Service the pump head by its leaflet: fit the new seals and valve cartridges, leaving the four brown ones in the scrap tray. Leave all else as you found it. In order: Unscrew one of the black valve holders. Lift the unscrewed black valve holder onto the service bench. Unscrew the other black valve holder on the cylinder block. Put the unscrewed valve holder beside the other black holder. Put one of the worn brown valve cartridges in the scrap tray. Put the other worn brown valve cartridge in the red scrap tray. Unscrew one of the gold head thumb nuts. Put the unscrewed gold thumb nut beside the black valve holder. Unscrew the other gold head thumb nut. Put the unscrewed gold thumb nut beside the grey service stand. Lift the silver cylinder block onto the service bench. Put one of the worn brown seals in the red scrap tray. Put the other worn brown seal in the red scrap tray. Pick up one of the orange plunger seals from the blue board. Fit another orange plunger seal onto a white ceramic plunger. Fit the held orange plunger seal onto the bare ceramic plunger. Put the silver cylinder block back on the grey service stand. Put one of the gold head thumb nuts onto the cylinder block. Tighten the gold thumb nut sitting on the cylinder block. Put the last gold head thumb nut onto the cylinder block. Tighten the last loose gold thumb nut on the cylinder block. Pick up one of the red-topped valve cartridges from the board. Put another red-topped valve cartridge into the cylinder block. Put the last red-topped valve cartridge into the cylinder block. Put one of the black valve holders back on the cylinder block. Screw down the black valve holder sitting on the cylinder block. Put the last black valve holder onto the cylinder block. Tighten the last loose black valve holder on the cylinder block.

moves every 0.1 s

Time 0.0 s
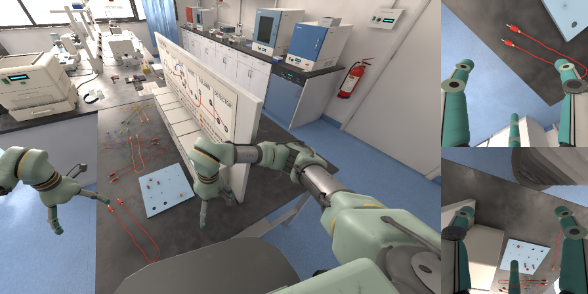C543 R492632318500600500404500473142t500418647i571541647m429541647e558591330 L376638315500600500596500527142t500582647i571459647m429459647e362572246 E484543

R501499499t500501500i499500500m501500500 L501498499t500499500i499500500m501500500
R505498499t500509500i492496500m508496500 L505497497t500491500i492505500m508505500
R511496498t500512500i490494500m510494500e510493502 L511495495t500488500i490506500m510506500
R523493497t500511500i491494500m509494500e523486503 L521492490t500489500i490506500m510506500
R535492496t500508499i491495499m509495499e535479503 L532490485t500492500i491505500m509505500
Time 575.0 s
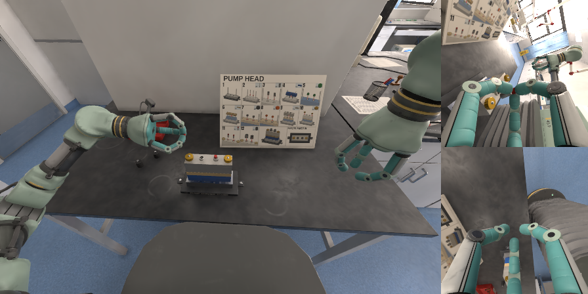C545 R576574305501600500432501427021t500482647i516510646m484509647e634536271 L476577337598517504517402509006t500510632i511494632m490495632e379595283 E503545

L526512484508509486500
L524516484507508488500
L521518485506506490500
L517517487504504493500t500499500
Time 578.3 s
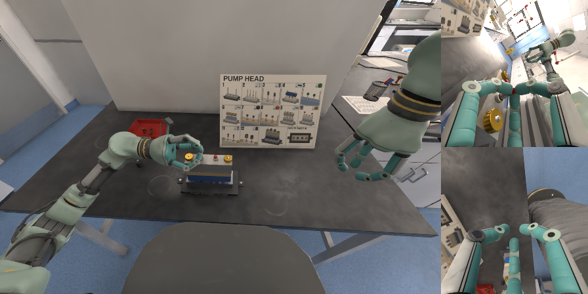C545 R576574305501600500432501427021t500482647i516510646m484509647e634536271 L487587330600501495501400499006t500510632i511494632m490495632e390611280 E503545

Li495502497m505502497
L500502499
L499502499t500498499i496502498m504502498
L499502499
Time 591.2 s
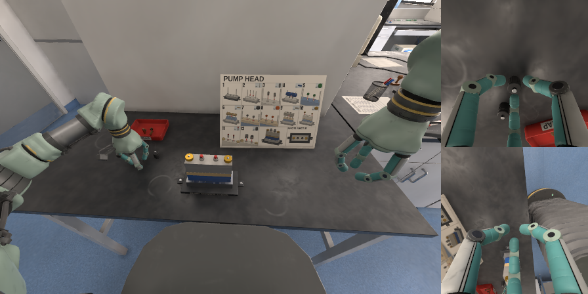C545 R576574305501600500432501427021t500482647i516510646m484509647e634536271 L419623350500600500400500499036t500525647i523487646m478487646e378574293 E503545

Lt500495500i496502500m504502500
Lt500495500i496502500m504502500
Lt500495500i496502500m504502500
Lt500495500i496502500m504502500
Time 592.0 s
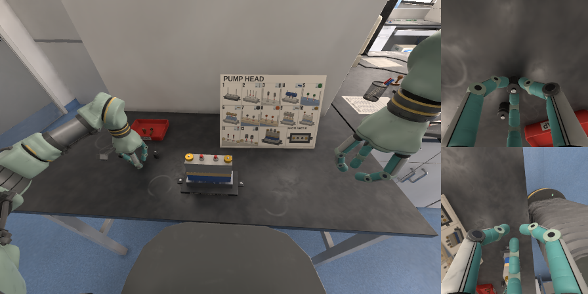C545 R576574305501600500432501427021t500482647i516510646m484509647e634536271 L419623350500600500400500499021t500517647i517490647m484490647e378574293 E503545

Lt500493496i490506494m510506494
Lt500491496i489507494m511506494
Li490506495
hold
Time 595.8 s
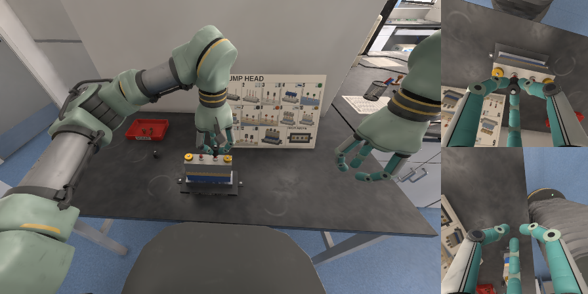C545 R576574305500600500432500427021t500482647i516510646m484509647e634535271 L496583330500600500423500436018t500515646i516491646m484491646e431550326 E503545

hold
hold
L498500498
L498501496t500494497i489505495
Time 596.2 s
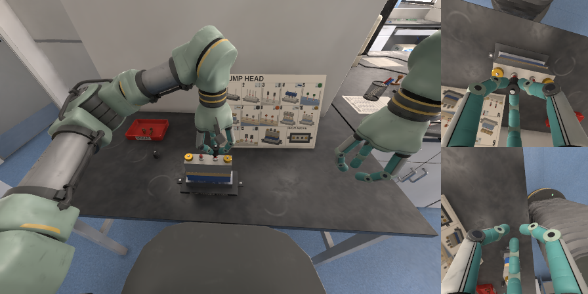C545 R576574305500600500432500427021t500482647i516510646m484509647e634535271 L496583329500600500423500436018t500515646i516490646m485490646e431550326 E503545

L498504496
L498505496
L498506498
L499506498
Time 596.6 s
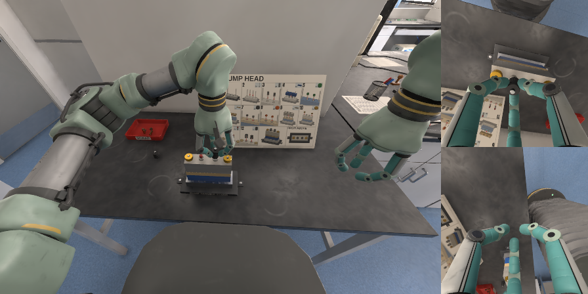C545 R576574305500600500432500427021t500482647i516510646m484509647e634535271 L495585329500600500423500436018t500515646i516490646m485490646e430551326 E503545

L499505499
L499504499
hold
Li488504494
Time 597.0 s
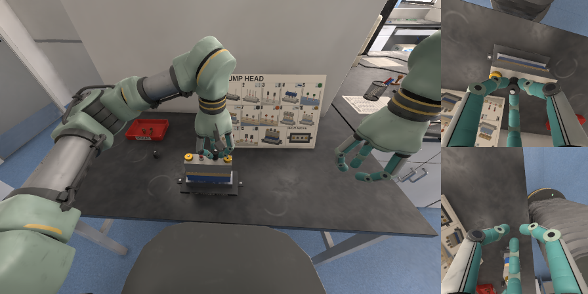C545 R576574305500600500432500427021t500482647i516510646m484509647e634535271 L496587329500600500423500436018t500515646i516490646m485490646e430553326 E503545

hold
hold
hold
L500500499
L500502499
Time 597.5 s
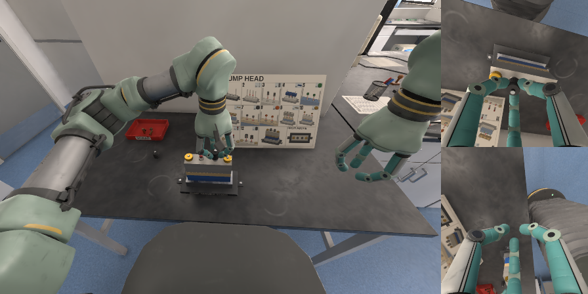C545 R576574305500600500432500427021t500482647i516510646m484509647e634535271 L496587329500600500423500436018t500515646i515490646m484490646e430553326 E503545

L500503499
L499504499
L499504499
L499503499
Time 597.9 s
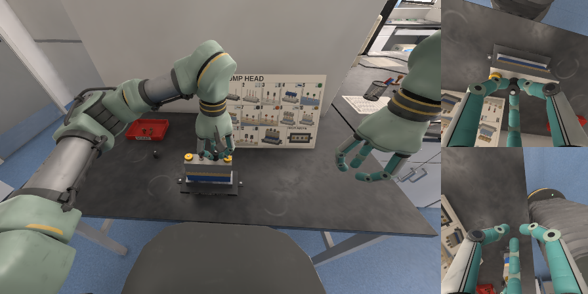C545 R576574305500600500432500427021t500482647i516510646m484509647e634535271 L496588329500600500423500436014t500513645i513491645m486491645e430554326 E503545

Li492504496m510504495
hold
hold
hold
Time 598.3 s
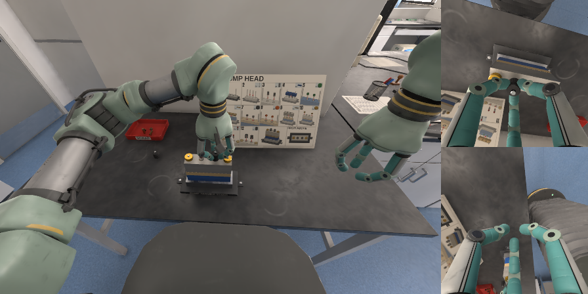C545 R576574305500600500432500427021t500482647i516510646m484509647e634535271 L496589329500600500423500436016t500514645i513491645m486491645e430554326 E503545

L499499498500502500500t500494497i490505495m512506494
L499499498500503500500t500493497i488505495m513507494
L498499499500505500500i488506494
L498499499500508500500t500492496m514507493
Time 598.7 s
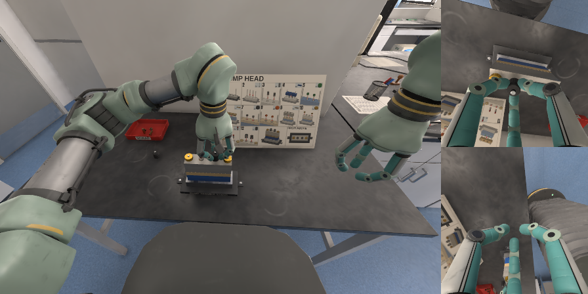C545 R576574305500600500432500427021t500482647i516510646m484509647e634535271 L496589329500600500421500438018t500515646i514490646m485490646e430554326 E503545

L498499499500519500500
L498499499500533500500
L499499499500551500500e496489499
L499499499500565500500
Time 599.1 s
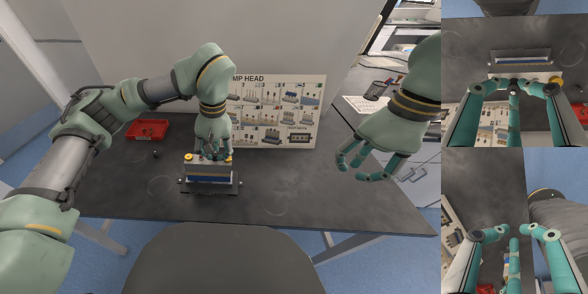C545 R576574305500600500432500427021t500482647i516510646m484509647e634535271 L496589329500600500406500465018t500515645i514490646m485490646e429552325 E503545

L499499498500573500500
L499499498500577500500
L499499498500579500500
L499499498500579500500e497484498
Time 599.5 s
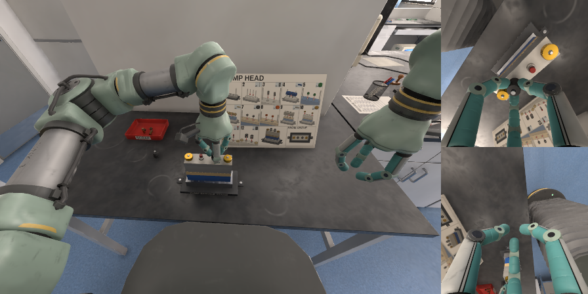C545 R576574305500600500432500427021t500482647i516510646m484509647e634535271 L496589329500600500411500546018t500515646i514491645m484490646e427545324 E503545

L499499498500580500500
L499498497499579500500
L499499497499580500500
L499499497499579500500
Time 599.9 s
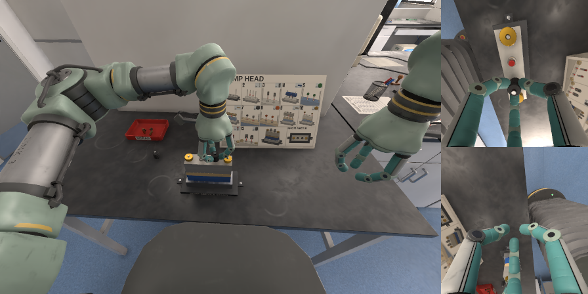C545 R576574305500600500432500427021t500482647i516510646m484509647e634536270 L496589329499600500479500598018t500516646i514491645m484491646e426540323 E503545

L499499497500580500500
L500499497500580500500i488504495m515506492
L500499496500580500500
L500498496499579500500
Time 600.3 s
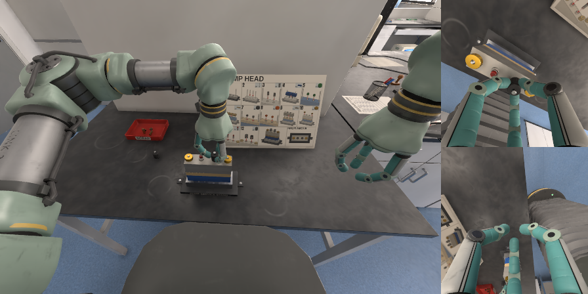C545 R576574305500600500432500427021t500482647i516510646m484509647e634536270 L496589329499600501562500578018t500516646i515492646m485491646e426534322 E503545

L499499496499579500500
L499499496499580500500e499490497
L498499496499580500500e501493498
L498499496499580500500e501493498
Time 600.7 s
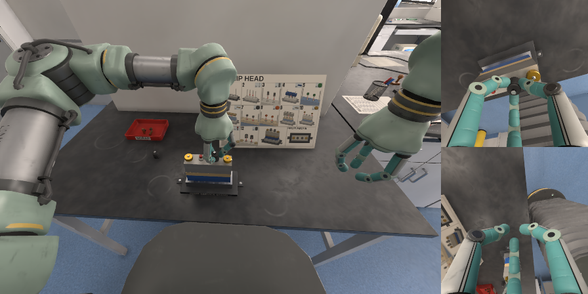C545 R576574305500600500432500427021t500482647i516510646m484509647e634535270 L496589329500600501600500502018t500516646i515492646m486491646e426529321 E503545

L498499496499579500500i486503494m514508492
L498499496499579500500
L498499497500580500500
L498499497500576500500
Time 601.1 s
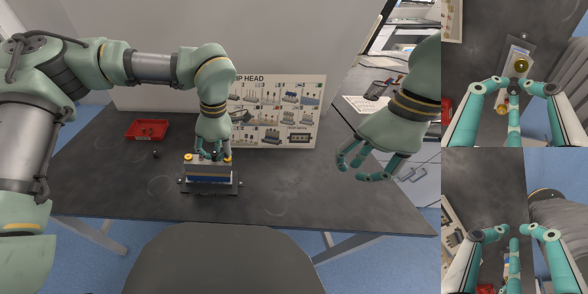C545 R576574305500600500432500427021t500482647i516510646m484509647e633535271 L496589329500600501565500424018t500515646i515491646m486490646e426526320 E503545

L497499497500555500500
L498499497500531501500m513509493
hold
L498499498
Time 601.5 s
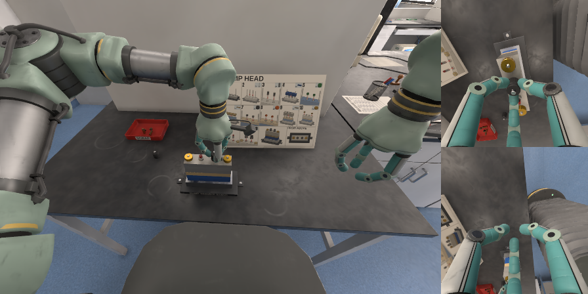C545 R576574305500600500432500427021t500482647i516510646m484509647e633535271 L496589329501600501523501403018t500515645i515491646m485490646e426524319 E503545

L498499498499501500500
hold
hold
hold
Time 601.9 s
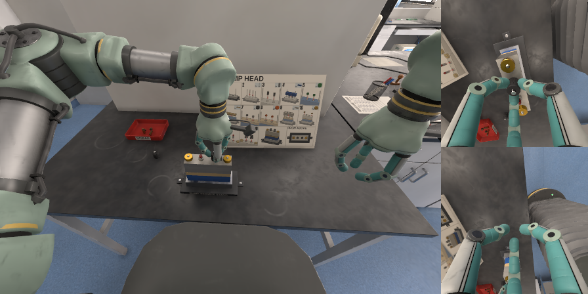C545 R576574305500600500432500427021t500482647i516510646m484509647e633535271 L496589329501600500521500402018t500515645i515490646m485490646e426524319 E503545

L498499498500497500500t500496498i493503497m507505496
L498499498500493501500t500499500i499500500m501500500
L498495497500484501500t500502500i501499500m499499500
L498492497500471500500t500503500i502499500m498499500
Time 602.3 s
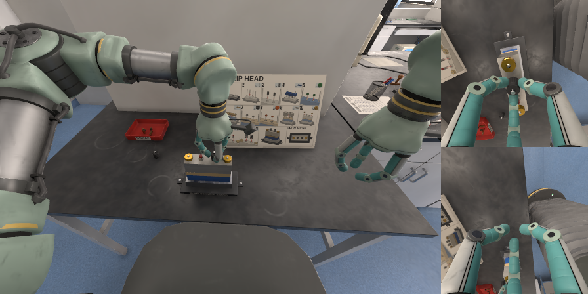C545 R576574305500600500432500427021t500482647i516510646m484509647e633535271 L496589329500600500527500404020t500516646i516490646m484489647e426524319 E503545

L498490498500453500500t500504500i503498500m497499500
L498491499500438500500m497499500
L499494500500428500500t500503500
L499497500500424500500
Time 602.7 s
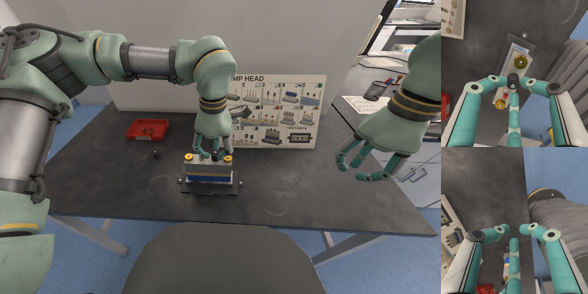C545 R576574305500600500432501427021t500482647i516510646m484509647e634535271 L496586329500600500583500444028t500520646i519488646m481488647e426524320 E503545

L499499500500422500500t500502500
L499499500500422500500t500502501i501500500e500515505
L499498500500422500500
L498499500500422500500
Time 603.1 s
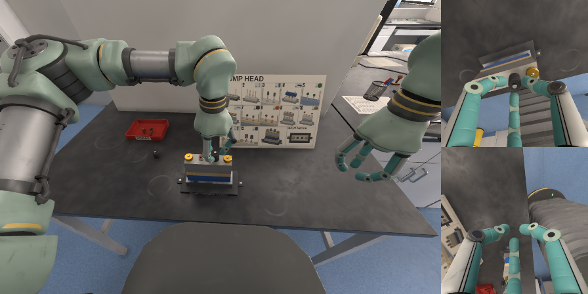C545 R576574305500600500432500427021t500482647i516510646m484509647e634536271 L496586329500600500596500527030t500523647i520488646m480488647e426528321 E503545

L498499500500421500500t500501500
L498499499500421500500m499500500
L499499499500422500500
L499499499500422500500
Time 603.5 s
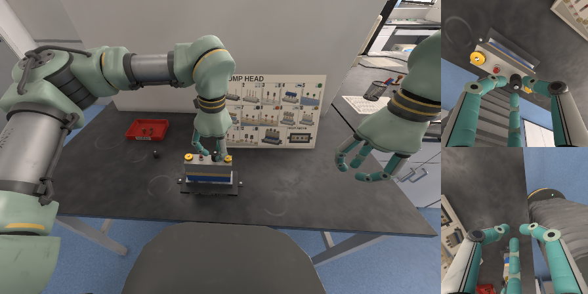C545 R576574305500600500432500427021t500482647i516510646m484509647e634536271 L495587329500600500542500591031t500523647i520488646m480488647e425532322 E503545

L499500500500422500500e504520505
L499500500500421500500
L499499499500421500500
L499499499500422500500
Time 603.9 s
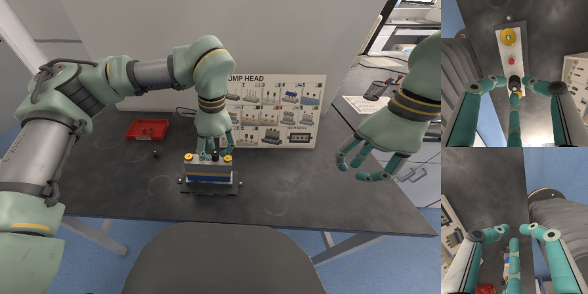C545 R576574305500600500432500427021t500482647i516510646m484509647e634535271 L495586329500600500457500590031t500523647i520488646m479488647e426538323 E503545

L499500499500422500500
L499503499500422500500
L499505499500422500500
L499506499500426500500
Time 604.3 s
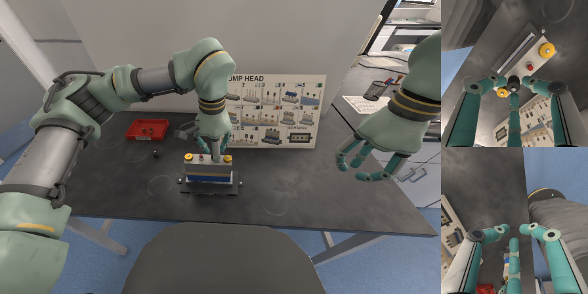C545 R576574305500600500432500427021t500482647i516510646m484509647e634535271 L495587330500600500407500536031t500523647i520488646m479488647e427544324 E503545

L499504499500446500500
L499502499500469500500
hold
hold
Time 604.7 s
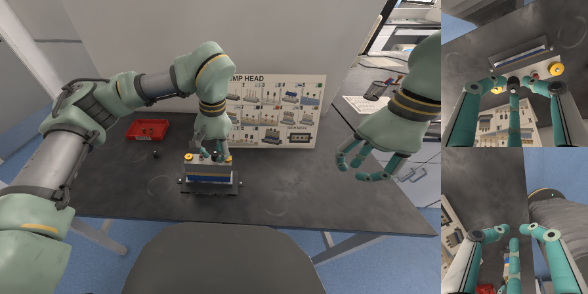C545 R576574305500600500432500427021t500482647i516510646m484509647e634535271 L495589330500600500401500489031t500523647i520488646m479488647e428548325 E503545

hold
hold
L499498499500502500500t500495500i496503500m505503500
L499498499500504500500
L500498499500505500500t500495500m505503500
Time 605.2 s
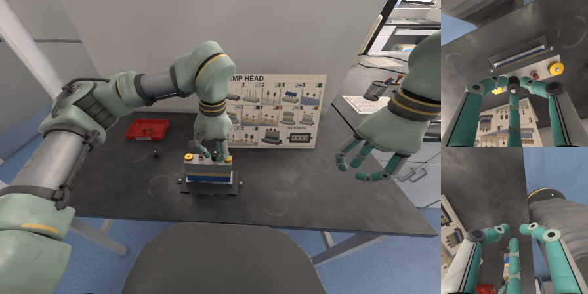C545 R576574305500600500432500427021t500482647i516510646m484509647e634535271 L495589330500600500400500491024t500519647i518490647m483490647e428548325 E503545

L500499499500508500500t500495500m505503500
L499499499500519500500t500495500i501500500m501501499
L499499499500533500500t500499500i499501500m502501499
L499498499500551500500t500496497i494504497m508503496e499491499
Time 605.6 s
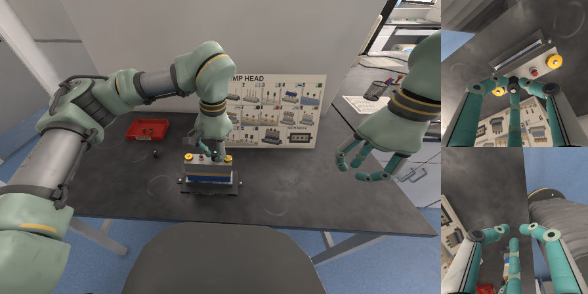C545 R576574305500600500432500427021t500482647i516510646m484509647e634535271 L496589330500600500400500508021t500517647i518490647m483491647e428546325 E503545

L499499498500565500500t500493496i488507495m514506494
L499499498500574500500t500491496i488507494m515506493
L499498498500578500500t500490496i488507494m516507493
L499498498500579500500i487507494m516507492
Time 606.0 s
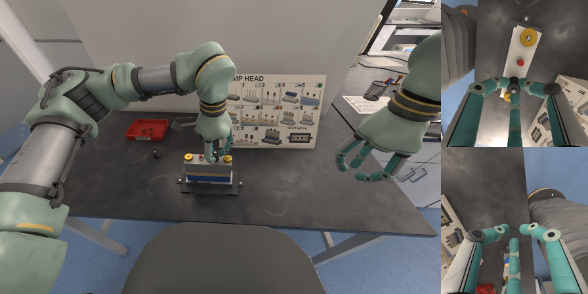C545 R576574305500600500432500427021t500482647i516510646m484509647e634535271 L496589330499600500442500581018t500516646i516491646m484493647e427542324 E503545

L499498498500579500500
L499498498500579500500t500490495
L499498498499579500500m517506492
L498498498499579500500
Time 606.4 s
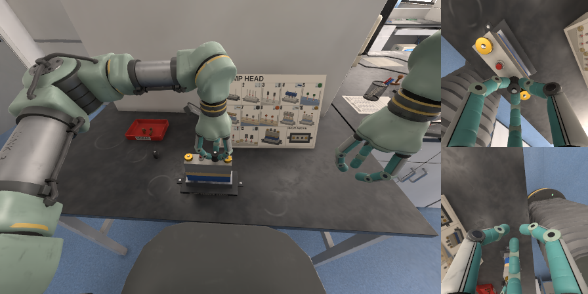C545 R576574305500600500432500427021t500482647i516510646m484509647e634535271 L496589330499600500526500597018t500516646i515491646m484493647e426535323 E503545

L498499498500580500500
L498499498500580500500
L497499498500580500500e500489497
L497499499500579500500
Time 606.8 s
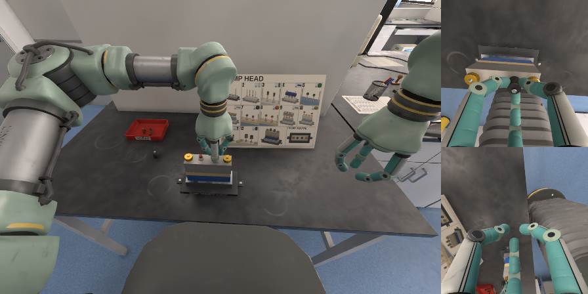C545 R576574305500600500432500427021t500482647i516510646m484509647e633535271 L496589330499600500591500541018t500517646i516492646m484493647e426530322 E503545

L497498499500579500500
L497498499500579500500
L497498499500580500500
L497498499500580500500
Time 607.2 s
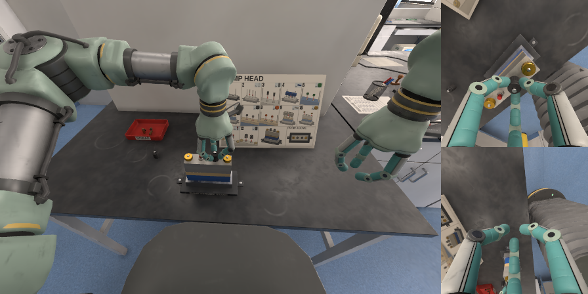C545 R576574305500600500432500427021t500482647i516510646m484509647e633535271 L496589329500600500590500456018t500517646i516492646m485493647e426526320 E503545

L498498499500580500500i488505494m516504492
L498498500500579500500
L498499500500579500500
L498498500500579500500i486505493
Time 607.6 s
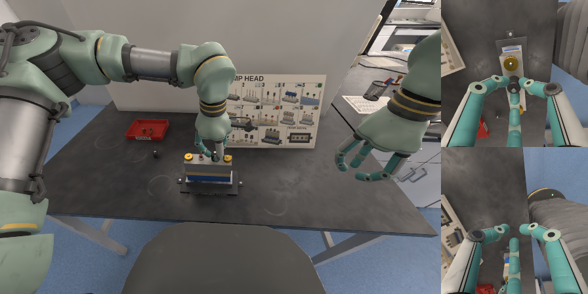C545 R576574305500600500432501427021t500482647i516510646m484509647e633535271 L496589329500600500523500403018t500517646i517492647m486492647e426523319 E503545

L498498500500576500500
L498498500500555500500
L499498500500531500500
Lm514506493
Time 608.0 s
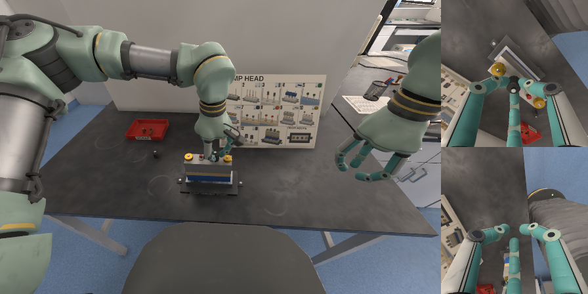C545 R576574305500600500432500427021t500482647i516510646m484509647e634535271 L496589329500600500466500406018t500516646i517492647m486492647e426521319 E503545

hold
hold
hold
L499498500501498500500t500495498i492502497m507503497
L499498500501495500500t500499500i500500501m501500500
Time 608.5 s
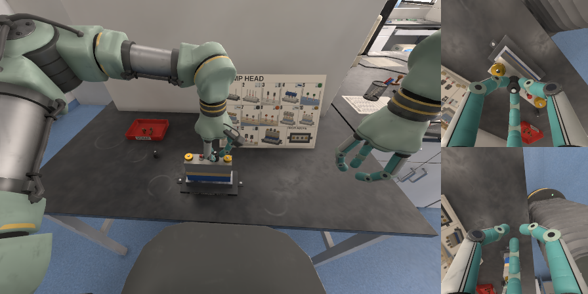C545 R576574305500600500432500427021t500482647i516510646m484509647e634535271 L496589330500600500465500406019t500517646i517492647m485492647e427521319 E503545

L499496499500485500500t500502500i501499500m499499500
L499494499500474500500t500503500i502498500m498498500
L499493499500456500500t500503499i503498499m497498499e500505502
L499493499500442500500t500504499i503497499m495497499
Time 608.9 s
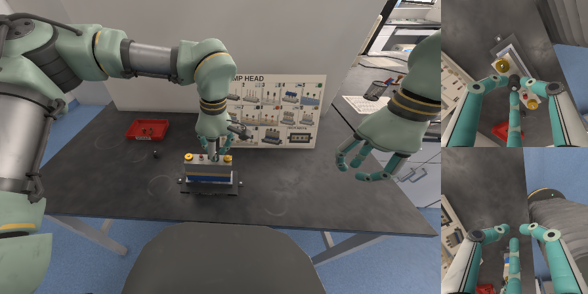C545 R576574305500600500432500427021t500482647i516510646m484509647e634535271 L496587330500600500497500400025t500520646i520490647m483490647e427521318 E503545

L499495498500432500500t500503500i502498500m496498500
L499496498500429500500
L499498499500427500500i500499500
L499498499501427500500t500501500
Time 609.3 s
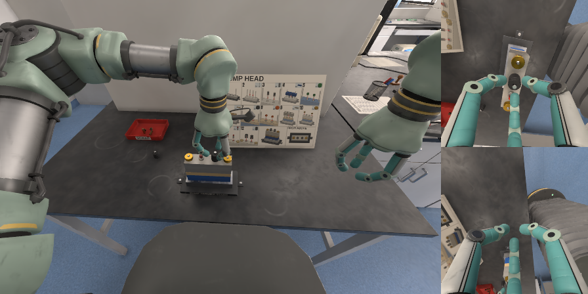C545 R576574305500600500432500427021t500482647i516510646m484509647e634535271 L496587330500600500569500427031t500523646i521488647m480489647e426523319 E503545

L499499499500426500500
L499499499500426500500
L499499499500426500500
L498499499500426500500
